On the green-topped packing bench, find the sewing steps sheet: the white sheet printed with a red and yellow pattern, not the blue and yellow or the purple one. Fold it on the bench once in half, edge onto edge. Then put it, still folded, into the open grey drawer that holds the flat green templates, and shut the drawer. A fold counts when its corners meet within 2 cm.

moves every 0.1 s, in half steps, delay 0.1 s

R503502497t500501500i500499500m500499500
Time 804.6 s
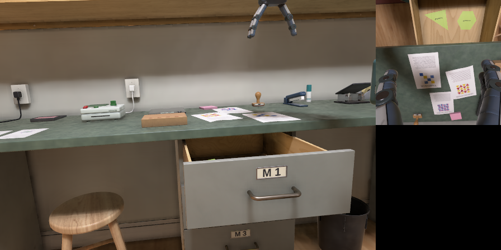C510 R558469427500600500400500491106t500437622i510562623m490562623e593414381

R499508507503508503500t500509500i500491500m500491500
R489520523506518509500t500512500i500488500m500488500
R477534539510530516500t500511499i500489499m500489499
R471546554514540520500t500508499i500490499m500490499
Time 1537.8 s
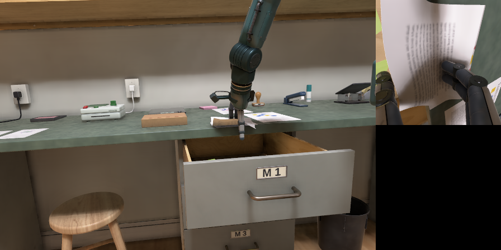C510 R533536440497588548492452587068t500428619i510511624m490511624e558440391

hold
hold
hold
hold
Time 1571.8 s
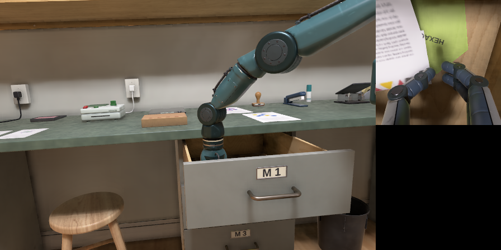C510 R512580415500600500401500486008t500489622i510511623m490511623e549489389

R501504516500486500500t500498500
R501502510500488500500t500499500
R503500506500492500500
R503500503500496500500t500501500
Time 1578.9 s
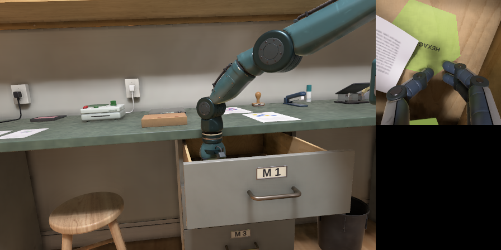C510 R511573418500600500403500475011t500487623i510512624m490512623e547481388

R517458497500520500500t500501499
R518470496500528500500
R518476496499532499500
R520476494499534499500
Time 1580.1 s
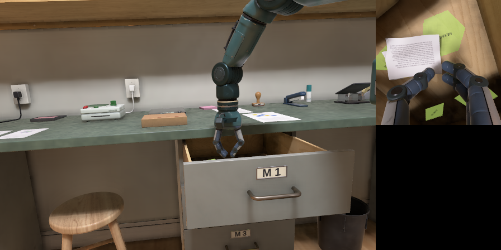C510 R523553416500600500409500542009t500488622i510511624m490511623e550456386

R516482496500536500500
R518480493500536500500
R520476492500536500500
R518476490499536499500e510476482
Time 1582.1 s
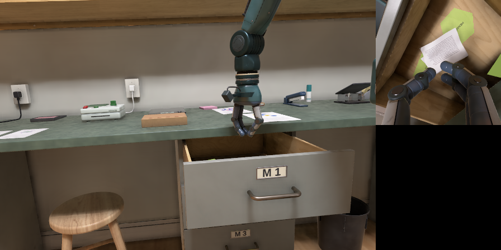C510 R535535404500600501429499570006t500489622i510510623m490510623e558435373

R511482466499466499500
R511484463499466499500
R511488460500466500500
R513492456500464500500e509480460
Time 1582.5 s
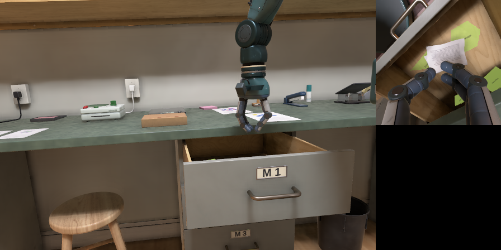C510 R537532397500600500414500552006t500489622i510510623m490510623e559431369

R514496446500464500500
R516500436500466500500
R516504431499466499500
R516506428499466499500
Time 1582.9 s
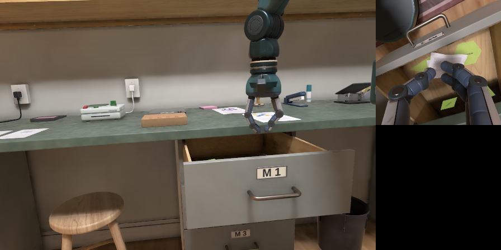C510 R539530386499600501404499527006t500489622i510510623m490510623e561427361

R517506427500466500500
R517512429500466500500
R513532445499472499500
R510554462499482499500
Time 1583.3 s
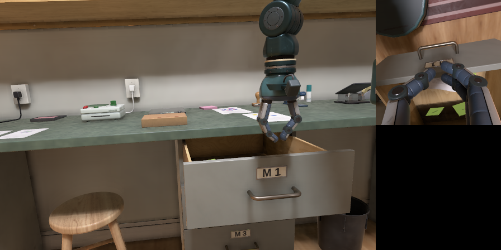C510 R542532369500600501400500500006t500489622i510510623m490510623e561424352

R506572480
R503582494499498501500
R500584500
R501584501
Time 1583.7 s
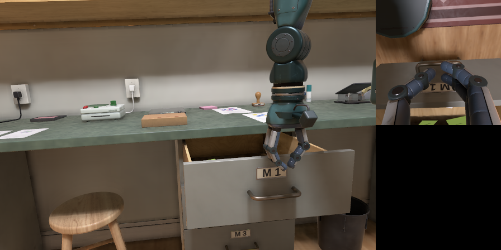C510 R543549364500600500400500492006t500489622i510510623m490510623e550438359

R503584500e465570530
R503582500e466570525
R503566500
R501546499
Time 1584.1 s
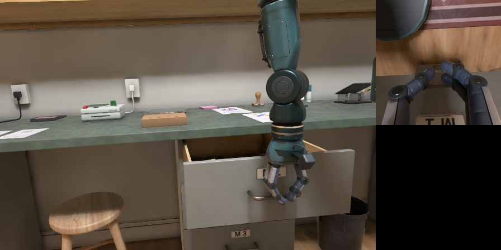C510 R544565364500600500400500492006t500489622i510510623m490510623e544452364

R501524499
hold
hold
hold
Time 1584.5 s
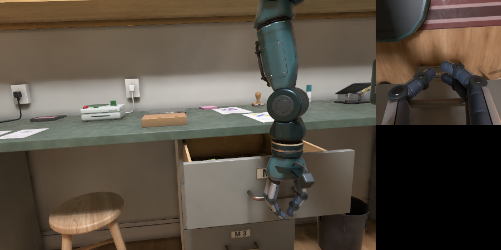C510 R544571364500600500400500492006t500489622i510510623m490510623e542458366

hold
R501502501
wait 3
R500502506503500500500
R500502514506500500500
R500502523508500500500
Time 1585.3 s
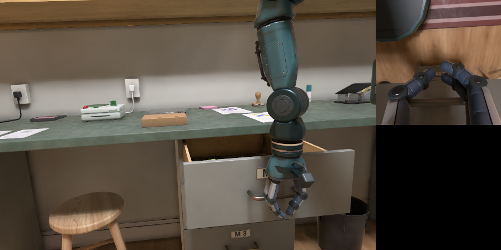C510 R543571364500600501400500492006t500489622i510510623m490510623e542458366

R500502528511500500500
R497502537513500501500
R497502545514500503500
R497502551511500503500
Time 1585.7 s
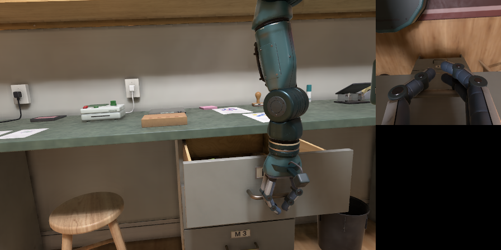C510 R543571370500600508400501492006t500489622i510510623m490510623e542458367

R497502551510500501500
R497502551507502501500
R496500549507502501500
R497500551508500503500
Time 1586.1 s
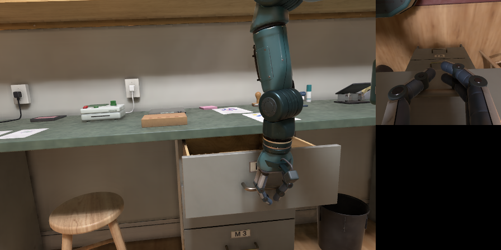C510 R542571381499599516400500491006t500489622i510510623m490510623e543459373

R498502549510500501500
R497500551508502500500
R496500549507502501500m500499500
R496500549508500503500
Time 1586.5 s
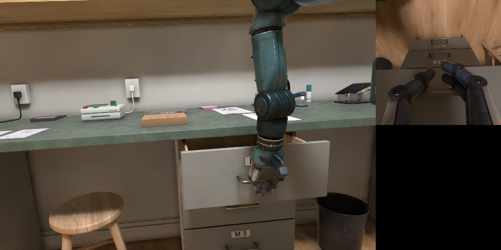C510 R541571393499598522400501492006t500489622i510510623m490510623e545460379

R498500549508500503500
R498500549508500503500
R498500549508500503500
R498500549508502500500m500499499
